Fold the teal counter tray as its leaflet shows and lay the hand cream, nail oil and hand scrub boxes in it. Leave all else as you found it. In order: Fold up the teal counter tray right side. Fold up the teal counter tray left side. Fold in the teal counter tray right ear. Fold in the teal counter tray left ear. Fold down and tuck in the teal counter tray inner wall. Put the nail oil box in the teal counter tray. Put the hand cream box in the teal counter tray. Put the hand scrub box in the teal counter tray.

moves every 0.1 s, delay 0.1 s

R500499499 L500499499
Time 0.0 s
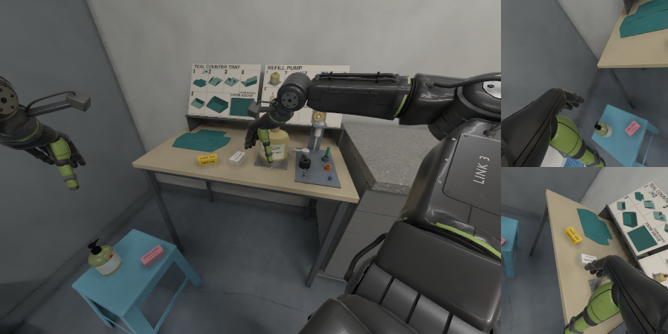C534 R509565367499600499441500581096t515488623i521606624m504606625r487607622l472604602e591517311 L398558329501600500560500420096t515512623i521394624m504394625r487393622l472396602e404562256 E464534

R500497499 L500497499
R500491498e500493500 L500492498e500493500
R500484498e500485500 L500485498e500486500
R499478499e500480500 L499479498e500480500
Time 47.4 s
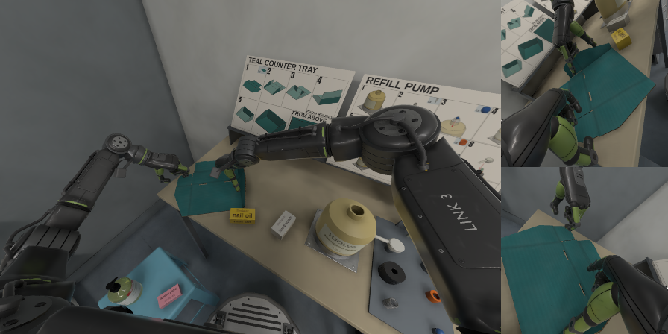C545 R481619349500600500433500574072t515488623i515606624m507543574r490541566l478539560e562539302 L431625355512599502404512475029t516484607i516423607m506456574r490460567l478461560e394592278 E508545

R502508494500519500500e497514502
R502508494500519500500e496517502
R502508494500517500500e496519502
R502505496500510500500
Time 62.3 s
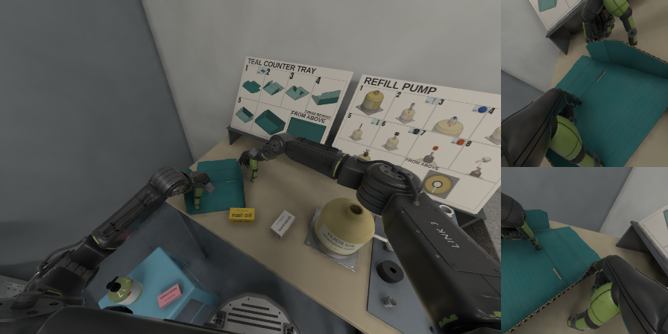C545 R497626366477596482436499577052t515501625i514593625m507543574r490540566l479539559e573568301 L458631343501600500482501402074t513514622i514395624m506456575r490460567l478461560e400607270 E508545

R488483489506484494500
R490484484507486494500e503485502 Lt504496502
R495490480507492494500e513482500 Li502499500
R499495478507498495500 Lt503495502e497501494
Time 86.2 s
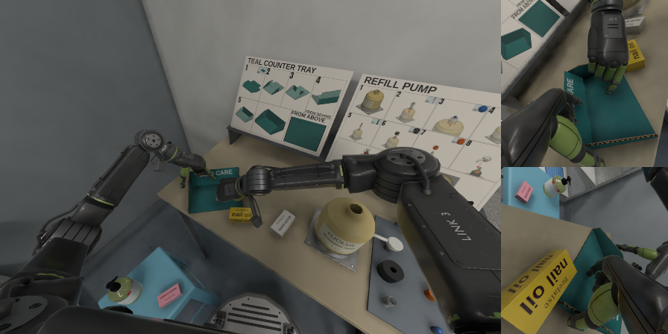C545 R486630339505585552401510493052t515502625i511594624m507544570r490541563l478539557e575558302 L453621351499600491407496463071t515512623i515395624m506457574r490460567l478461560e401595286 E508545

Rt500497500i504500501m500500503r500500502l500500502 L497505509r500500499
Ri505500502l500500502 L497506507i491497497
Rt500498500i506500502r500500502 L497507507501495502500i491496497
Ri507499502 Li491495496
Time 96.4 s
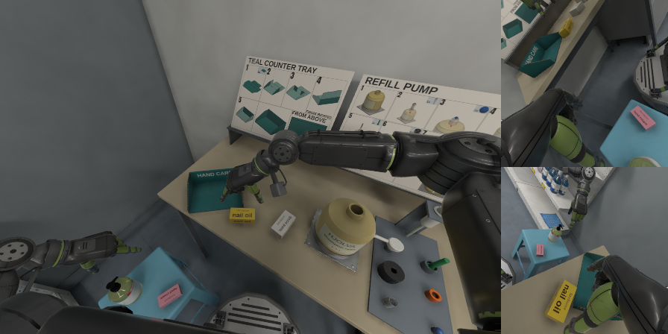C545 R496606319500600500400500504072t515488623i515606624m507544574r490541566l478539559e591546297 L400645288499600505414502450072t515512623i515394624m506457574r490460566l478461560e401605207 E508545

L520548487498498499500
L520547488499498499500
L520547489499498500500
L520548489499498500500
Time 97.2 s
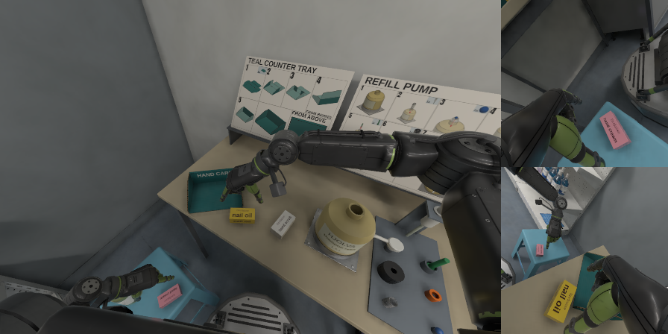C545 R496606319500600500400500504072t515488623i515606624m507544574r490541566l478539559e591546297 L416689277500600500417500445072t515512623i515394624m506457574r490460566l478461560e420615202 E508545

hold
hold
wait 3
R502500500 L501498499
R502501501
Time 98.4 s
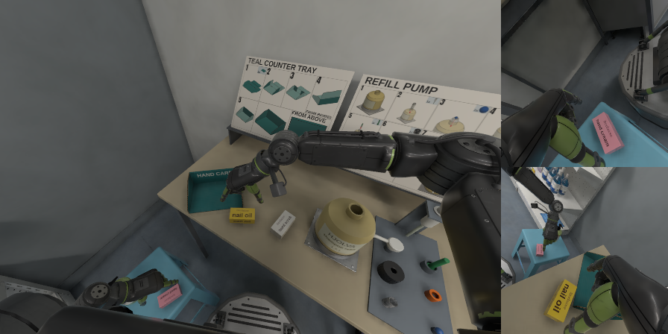C545 R496607320500600500400500504072t515488623i515606624m507544574r490541566l478539559e591547297 L418693275500600500417500444072t515512623i515394624m506457574r490460566l478461560e422616202 E508545

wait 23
R501502500
R502516500
R502531500e497515502
R502537500e498518501
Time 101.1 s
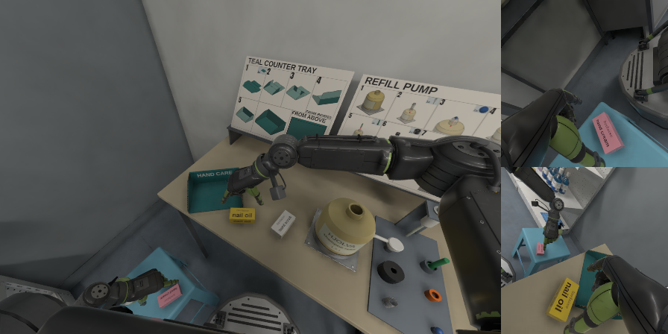C545 R497612320500600499400500504072t515488623i515606624m507544574r490541566l478539559e591548297 L418693276500600500417500444072t515512623i515394624m506457574r490460566l478461560e422616202 E508545

R502535500e497519501
R501528500e496517501
R500519500e496512501
R501511500e499506500
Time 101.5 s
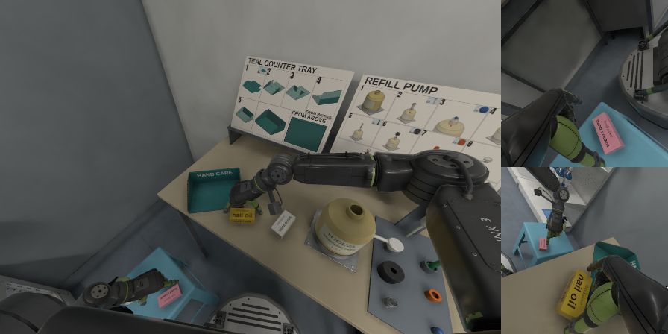C545 R497626320500600499400500504072t515488623i515606624m507544574r490541566l478539559e589556297 L418693275500600500417500444072t515512623i515394624m506457574r490460566l478461560e422616202 E508545

hold
hold
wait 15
Rt500508502i500492502
R500500499t500516501i500483500
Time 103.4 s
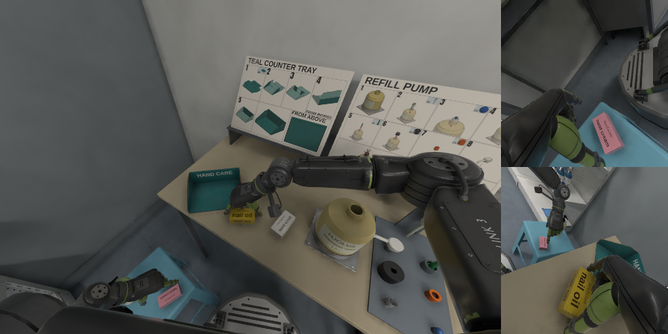C545 R497628320500600500400500504072t515488623i515606624m507544574r490541566l478539559e589557298 L418693276500600500417500444072t515512623i515394624m506457574r490460566l478461560e422616202 E508545

Rt500515500i500484498
R501501499t500510495i500491495
Rt500506501i500494503r500500499
R501501499t500507503i501485505m500500497r500500497l501500498
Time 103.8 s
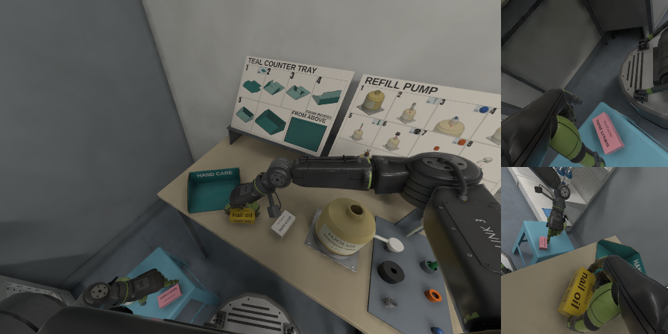C545 R497628320500600500400500504054t515500623i515596622m507544574r490541566l478539559e589558298 L418693276500600500417500444072t515512623i515394624m506457574r490460566l478461560e422616202 E508545

Rt500514504i501479504
R501499499500501500500t500517502m500500497r500500497l501500497
R502487500499503500500t501520501m500500497r500500497
R502473500499506500500t501519501m500500497l501500498
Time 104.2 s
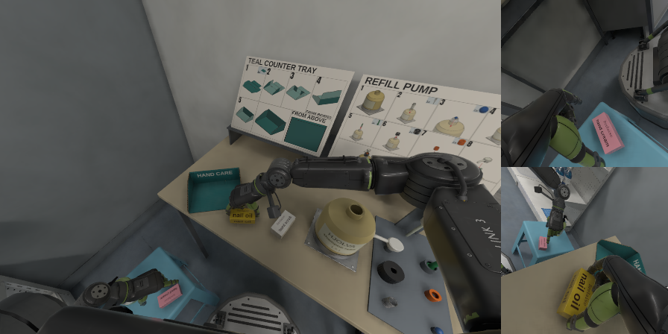C545 R496628320499600500400499504055t515498625i515593625m507544571r490541563l479539558e589558298 L418693276500600500417500444072t515512623i515394624m506457574r490460566l478461560e422616202 E508545

R501468500500511500500i502481500m500500497r500500497l500500498
R500472499500516500500m500500497l500500498e504470498
R500475500500519500500i501480500m500500497r499500497l500500498e501470498
R499476503500519500500e499474498
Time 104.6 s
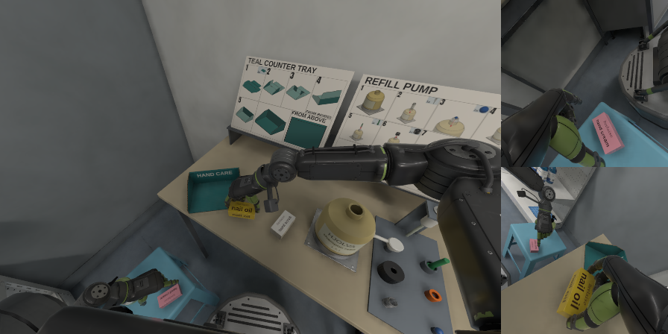C545 R496617319499600499402500520055t515499625i516593625m507544567r491540560l479539554e590548297 L418693275500600500417500444072t515512623i515394624m506457574r490460566l478461560e422616202 E508545

R496479509500518500500m500500497r500501498l500501498e495482500
R493483513500518500500e490485502
R492488517500519500500
R492493520500519500500m500501499r499501499l500501499
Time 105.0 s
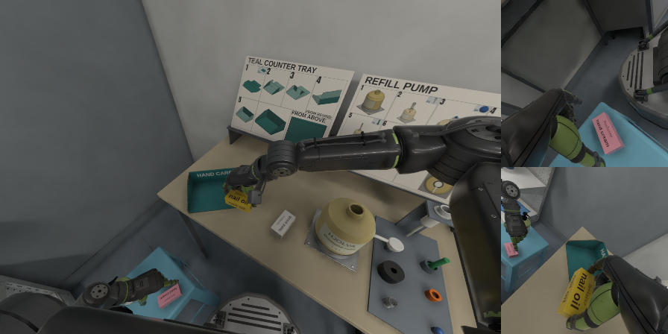C545 R494608323499600500412500547055t515499625i515593625m507544564r490541557l479540552e588539297 L418693276500600500417500444072t515512623i515394624m506457574r490460566l478461560e422616202 E508545

R492496521500519500500
R491497521500519500500
R490498520500518500500r500501499
R490499520501518500500
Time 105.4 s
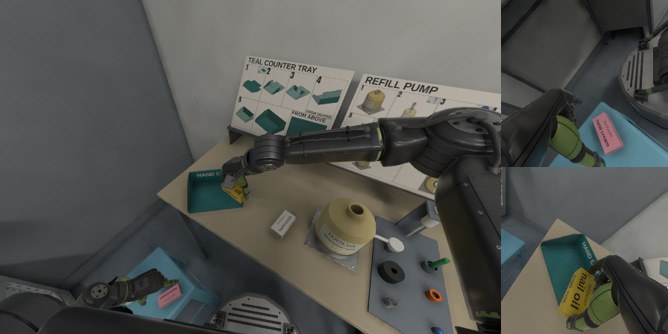C545 R490606332499600499429500570055t515499625i515593625m507545563r490542556l478541551e581537299 L418692276500600500417500444072t515512623i515394624m506457574r490460566l478461560e422615202 E508545

R491503520501519500500
R492506518500519500500
R494511514500518500500e478504504
R496515509501518500500
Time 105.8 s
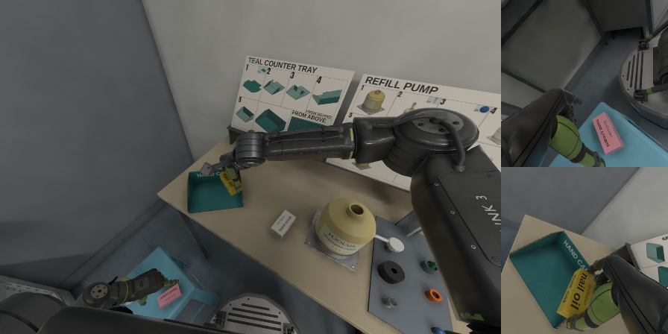C545 R486607341499600499451500587055t515499625i515593625m507545563r490543556l478541551e571539302 L418692275500600500417500444072t515512623i515394624m506457574r490460566l478461560e422615202 E508545

R499517504501518500500
R501519499501518500500
R502523499501515500500e489525503
R502527499500510500500e494535503
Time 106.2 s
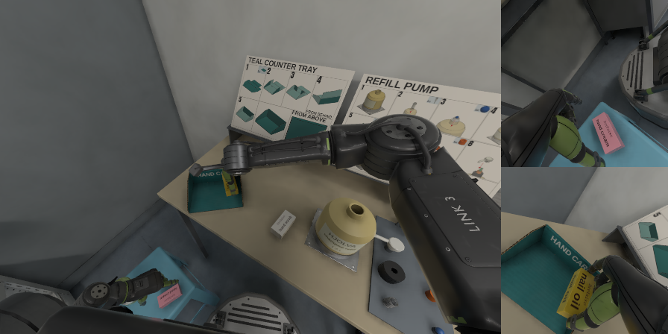C545 R485615343499600500477500597055t515499625i515593625m507545563r490543556l478541551e563543303 L419692275500600500417500444072t515512623i515394624m506457574r490460566l478461560e422615201 E508545

R502526500500505500500e498537500
R502522501e499531499
R501511501e499516499
R501505499500500500500
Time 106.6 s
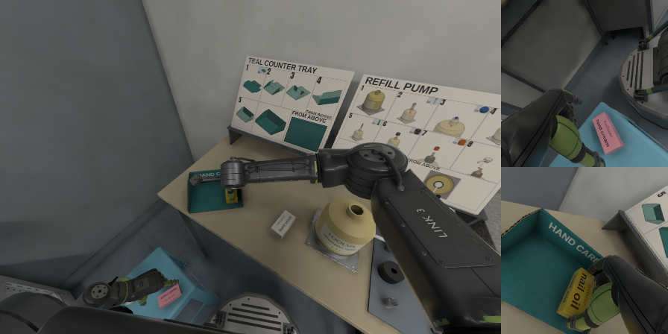C545 R485626344499600500486499599055t515499625i515593625m507545563r490543556l478541551e562558303 L419693275500600500417500444072t515512623i515394624m506457574r490460566l478461560e422615202 E508545

R501500499
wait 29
Rt502518501r500501500l500501500
hold
hold
hold
hold
hold
hold
hold
hold
hold
hold
hold
hold
hold
hold
hold
hold
R501501500t501515501i501485501 L501516501500501500500
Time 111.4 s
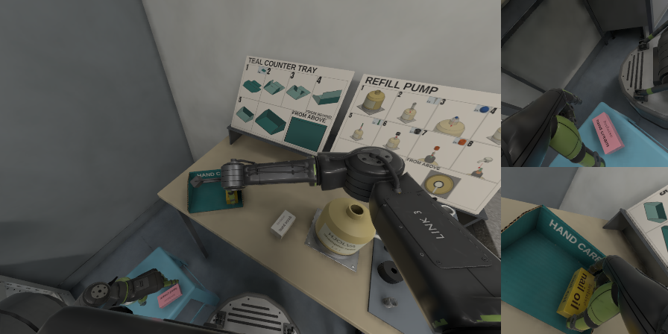C545 R485627344500600500486499599055t515499625i515593625m507545563r490543556l478542551e562559303 L419693276500600500417500444072t515512623i515394624m506457574r490460566l478461560e422615202 E508545

Rt500506501i500494501 L501533502500502500500e505512518
R500500500t500499500i500501500 L501539502
R500496499t500497500i500503500 L502535501
R500480499t500496500i500504500 L502529500
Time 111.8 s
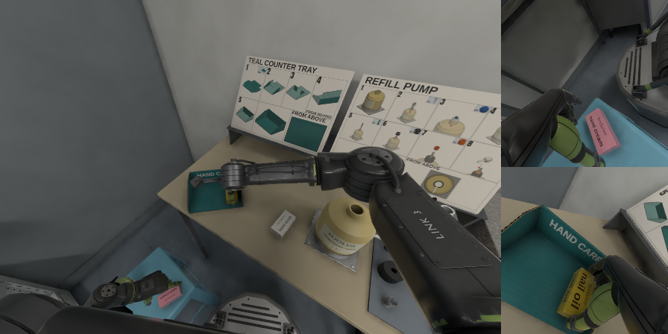C545 R485627344500600501486499599057t515497625i514594625m507545563r490543556l478542551e562559304 L419704276501600499416501445072t515512623i515394624m506457574r490460566l478461560e424619208 E508545

R501463499500502501500t500491499i500512498m500499505r500500503l500500502 L502521500
R506456495500508500500i500509498m500498507r500498506l501498505e502475502 L501510500
R512457491500515500500i501505499m500498507r500499504l501496505e502475500
R523470484500518500500m500500506r500498505l501498504e508480499
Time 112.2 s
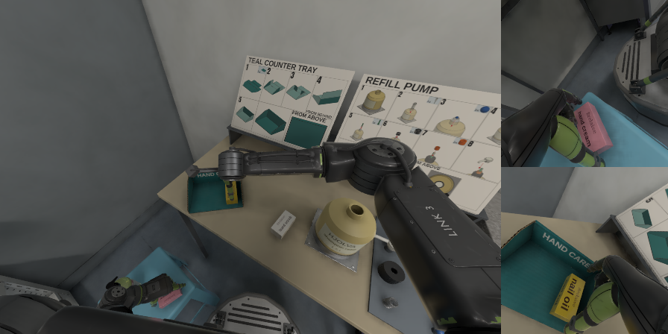C545 R486615343499600500491499600070t515489623i514606623m507543567r490542559l478541553e564552304 L419714276501600499416500445072t515512623i515394624m506457574r490460566l478461560e425622213 E508545

R534485477500518500500m500501504r500499504l500500503 L500499500
R539494473500518500500m500501503r500498503l500500503
R540497472499519500500r500500502
R540500472499519499500r500500502
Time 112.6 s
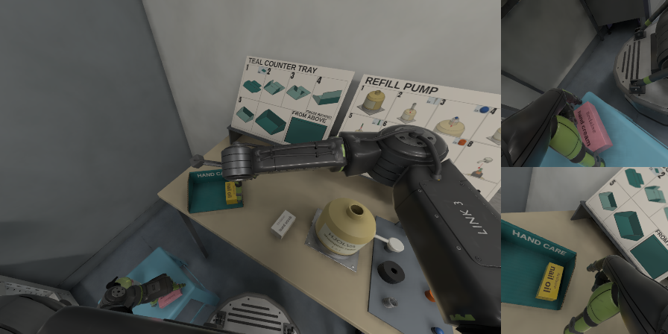C545 R498606334499600501518499598072t515488623i515606624m507544573r490540564l478539558e571547303 L419714276501600500416500445072t515512623i515394624m506457574r490460566l478461560e425622213 E508545

R541501472499519499500e522499495
R540501473499519499500e520492495
R539500473499518499500e516479493 Le501499501
R540499473500518500500e515468491
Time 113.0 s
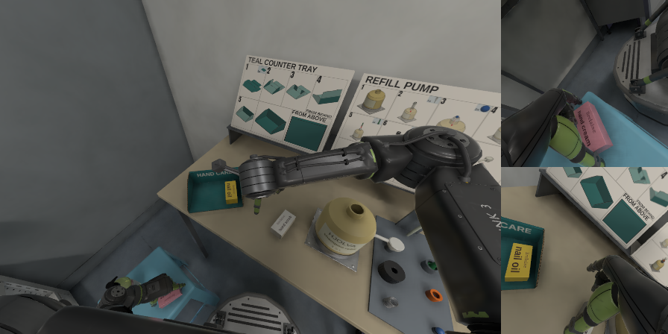C545 R515606322499600501545500589072t515488623i515606624m507544574r490540566l478539559e580546301 L419714276501600499416500445072t515512623i515394624m506457574r490460566l478461560e425622214 E508545

R538501473500518500500e513467490
R524499483499512499500e507479494
R509500494e502492498
R502500500
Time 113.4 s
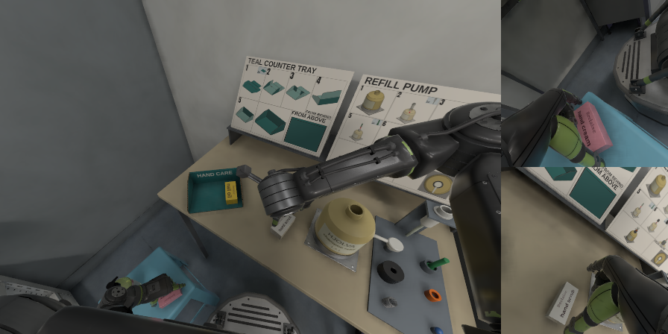C545 R529606313499600502564499577072t515488623i515606624m507544574r490540566l478539559e585535297 L419714277501600500416500445072t515512623i515394624m506457574r490460566l478461560e425622214 E508545

hold
hold
hold
hold
hold
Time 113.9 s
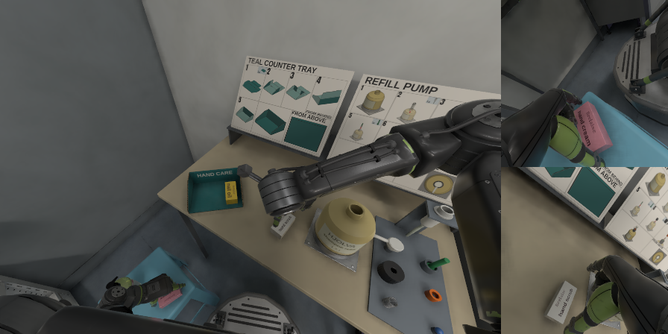C545 R530606312500600501565499576072t515488623i515606624m507544574r490540566l478539559e585534297 L419714276501600500416500445072t515512623i515394624m506457574r490460566l478461560e425622214 E508545

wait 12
L501500500t500494502i500506502
Lt500484501i500517500
L501500500t500484498i500515500
L501500500t500488495i500511494
L501501500t500495501i500503502r500500499
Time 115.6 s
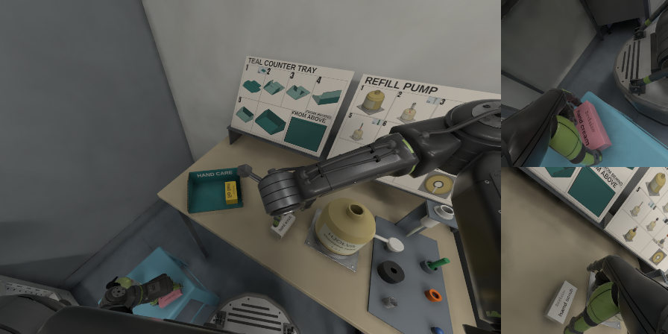C545 R530606312500600501565499576072t515488623i515606624m507544574r490540566l478539559e585534297 L419715276501600500416500445055t515500623i515405624m506457574r490460566l478461560e425622214 E508545

Lt500495504i501513505m500500498r500500497l501500498
Lt500487504i501520504m500500497
L500497499t500484502m500500497r500500497l501499497
L500480498499499500500t500482501m500500497r500500497
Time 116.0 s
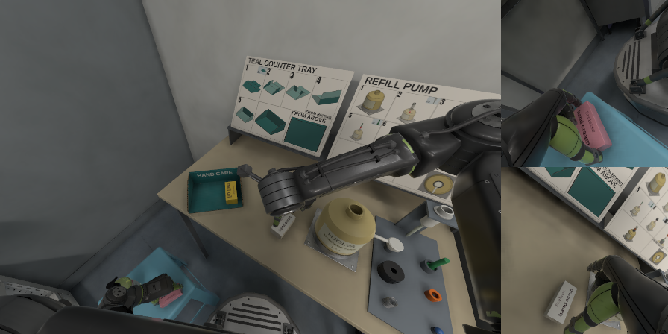C545 R530606313500600501565499576072t515488623i515606624m507544574r490540566l478539559e585534297 L419715277501600500416500445055t515502625i515407626m506457572r490460564l479461558e425623214 E508545

L500460499500497500500t500481501m500500497r500500497l501500497
L498448499500494500500m500500497r500500497l500500498
L496445501500492500500m500500497r500500497l500500498
L492445505500491500500e498488481
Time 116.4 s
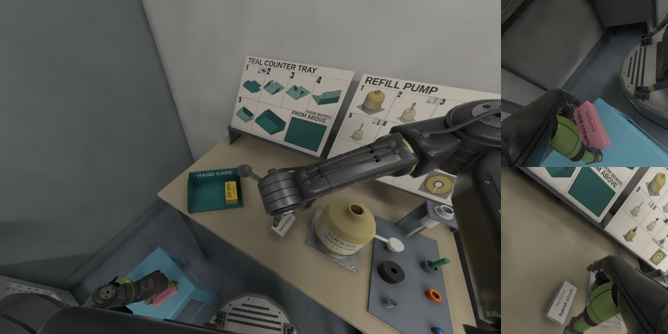C545 R530606313500600501565499576072t515488623i515606624m507544574r490540566l478539559e585534297 L418698276500600499420500440055t515501625i515407626m506457568r490460560l479460555e424618205 E508545

L487446509500491500500t501483501i501518501m500500497r500499497l500499498e496491488
L484448511500490500500
L482449511500490500500
L481449512500491500500m500499498r500499499l500499498
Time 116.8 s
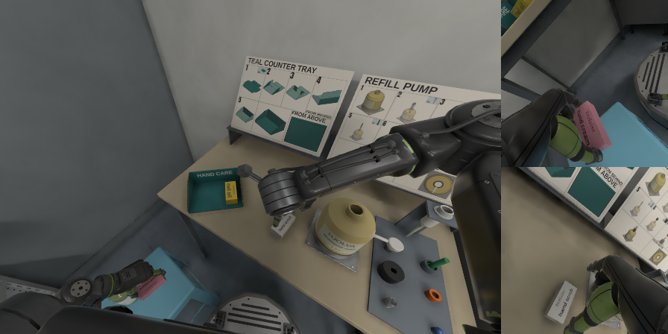C545 R530606312500600501565499576072t515488623i515606624m507544574r490540566l478539559e585534297 L412675280500600500429500429055t515501625i515407626m506457565r490459557l478459552e422613199 E508545

L480450512499491499500
L480449512500491500500
L481448512500491500500m500499499r499499499e482495507
L481448513500490500500e481495511
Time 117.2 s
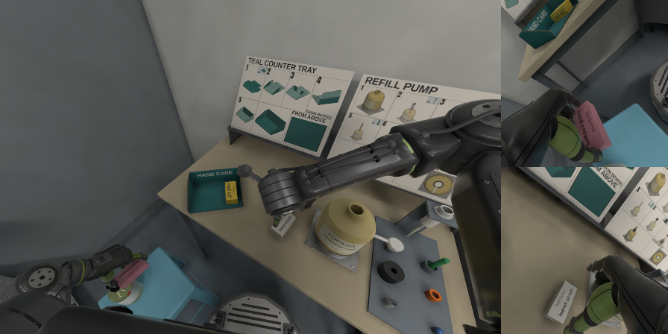C545 R530606312500600501565499576072t515488623i515606624m507544574r490540566l478539559e585534297 L404653285500600500440500420055t515501625i515407626m506456563r490458557l478458551e414610199 E508545

L481450514500490500500
L487451519500491500500
L495453526500491500500
L504459535500491500500
